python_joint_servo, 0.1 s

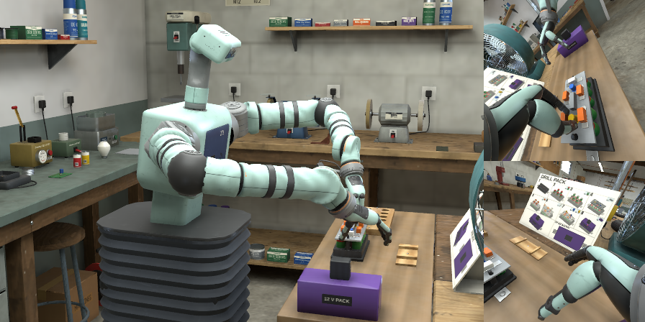R joints 64 77 -60 100 -95 42 -159, 559 -234 98, -9 50 -86, 99 17 0, 81, tips 13 -10 103, 18 89 104, 3 90 105. L joints 94 48 -87 103 90 -44 35, 502 0 79, 0 -4 -100, -53 85 -3, 8, tips 14 -25 104, 13 -55 106, 6 -38 52. Torso joints 232. Base. Camera 727 -1658 542, -31 93 -18, 95 31 0
right.servo_j([1.113, 1.349, -1.043, 1.738, -1.653, 0.740, -2.771])
right.gripper.move(0.081)
right.move_thumb(0.013, -0.010, 0.103)
right.move_index(0.018, 0.089, 0.104)
right.move_middle(0.003, 0.090, 0.105)
left.servo_j([1.647, 0.845, -1.524, 1.795, 1.569, -0.773, 0.614])
left.gripper.move(0.008)
left.move_thumb(0.014, -0.025, 0.104)
left.move_index(0.013, -0.055, 0.106)
left.move_middle(0.006, -0.038, 0.052)
torso.move(0.232)
base.move(0.000, 0.000, 0.000)

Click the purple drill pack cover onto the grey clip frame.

right.servo_j([1.114, 1.348, -1.043, 1.738, -1.654, 0.740, -2.769])
left.servo_j([1.668, 0.878, -1.511, 1.808, 1.627, -0.792, 0.583])
left.move_index(0.012, -0.054, 0.105)
left.move_middle(0.006, -0.037, 0.056)
